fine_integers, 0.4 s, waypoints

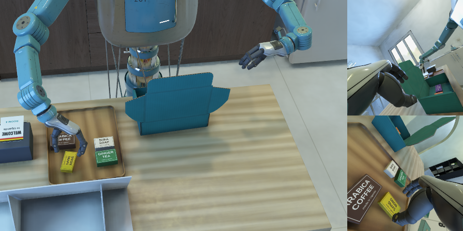R 603 -372 868, 29 -10 -95, 31 95 0, 60, tips 15 9 124, 21 84 125, 4 84 125. L 456 275 1008, 4 -71 -71, -38 64 -67, 47, tips 15 -15 125, 21 -78 126, 4 -78 125. Base. Camera 1735 -355 2222, -66 19 -73, 23 97 5
60291,-37155,86757,4415,27982,-735,5984,1461,923,12444,2145,8402,12536,429,8412,12538,45561,27512,100840,5683,-27451,11508,4739,1523,-1546,12456,2065,-7772,12578,360,-7797,12497,0,0,0

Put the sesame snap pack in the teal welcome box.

60446,-37515,82238,4433,27982,-760,5956,1467,931,12445,2148,8406,12533,431,8430,12541,45560,27512,100843,5683,-27446,11515,4680,1515,-1544,12408,2065,-7810,12534,362,-7800,12492,1,13,-1
